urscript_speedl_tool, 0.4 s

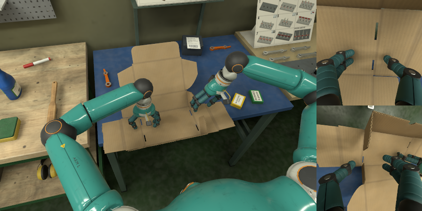R 199 635 515, -29 96 0, -87 -26 -41, 64, tips 0 -41 145, 12 39 147, -12 39 147. L -40 740 485, 0 100 1, -97 1 -24, 69, tips 0 43 145, 12 -42 146, -12 -46 146. Base. Camera 1608, 2 78 63, 100 -3 0

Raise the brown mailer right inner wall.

speedl(in_tool([0.109, -0.222, -0.021, -0.36, -0.07, 0.17]), a=5) # right
rq_move(126) # right
set_thumb([0.000, 0.000, 0.000]) # right
set_index([0.000, 0.000, 0.000]) # right
set_middle([0.000, 0.000, 0.000]) # right
speedl(in_tool([0.000, 0.000, 0.000, 0.00, 0.00, 0.00]), a=5) # left
rq_move(112) # left
set_thumb([0.000, 0.000, 0.000]) # left
set_index([0.000, 0.000, 0.000]) # left
set_middle([0.000, 0.000, 0.000]) # left
set_base([0.000, 0.000, 0.000])
